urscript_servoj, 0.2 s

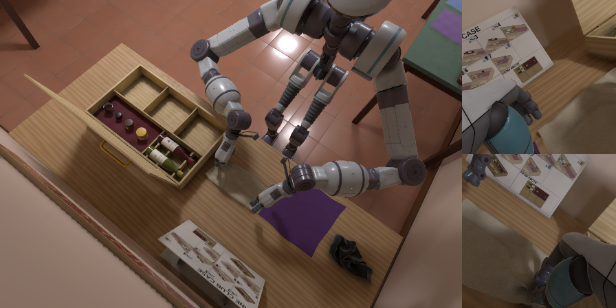R joints 63 40 -59 116 22 -81 60, 675 -98 845, 2 0 -100, 100 2 2, 0, tips 21 50 154, 30 61 154, 6 62 155. L joints 75 50 -62 108 50 -62 43, 730 153 902, -4 -13 -99, -96 26 1, 70, tips 21 -13 153, 29 -103 155, 6 -103 155. Torso joints 481. Base. Camera 1156 166 2197, -36 -18 -91, -59 80 8
servoj([1.1064, 0.6989, -1.0233, 2.0218, 0.3919, -1.4159, 1.0526]) # right
rq_move(255) # right
set_thumb([0.021, 0.050, 0.154]) # right
set_index([0.030, 0.061, 0.154]) # right
set_middle([0.006, 0.062, 0.155]) # right
servoj([1.3113, 0.8719, -1.0800, 1.8929, 0.8641, -1.0763, 0.7462]) # left
rq_move(104) # left
set_thumb([0.021, -0.013, 0.153]) # left
set_index([0.029, -0.103, 0.155]) # left
set_middle([0.006, -0.103, 0.155]) # left
set_torso([0.481])
set_base([0.000, 0.000, 0.0000])

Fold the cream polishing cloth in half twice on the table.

servoj([1.0992, 0.6977, -1.0257, 2.0151, 0.3837, -1.4061, 1.0532]) # right
set_thumb([0.023, 0.064, 0.149]) # right
set_index([0.029, 0.053, 0.151]) # right
set_middle([0.007, 0.057, 0.152]) # right
set_thumb([0.021, -0.012, 0.153]) # left
set_index([0.030, -0.104, 0.155]) # left
set_middle([0.006, -0.104, 0.155]) # left
set_base([0.000, 0.000, -0.0001])
